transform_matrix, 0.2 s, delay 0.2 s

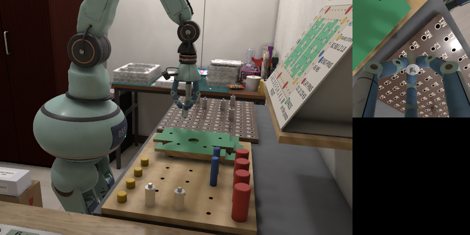R 338 11 991, 0 -1 -100, -31 95 -1, 15, tips 0 -14 145, 15 9 146, -13 8 146. Base. Camera 500 -1054 1311, -17 93 -32, 98 19 3
matrix: -0.951 -0.309 0.000 0.338 -0.309 0.951 -0.012 0.011 0.004 -0.011 -1.000 0.991; gripper: 0.015; thumb: 0.000 -0.014 0.145; index: 0.015 0.009 0.146; middle: -0.013 0.008 0.146
base: 0.000 0.000 0.000

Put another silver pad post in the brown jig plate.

matrix: -0.951 -0.309 -0.001 0.339 -0.309 0.951 0.000 0.107 0.001 0.000 -1.000 0.989; gripper: 0.022; thumb: 0.000 0.012 0.128; index: -0.019 -0.012 0.117; middle: 0.020 -0.010 0.118
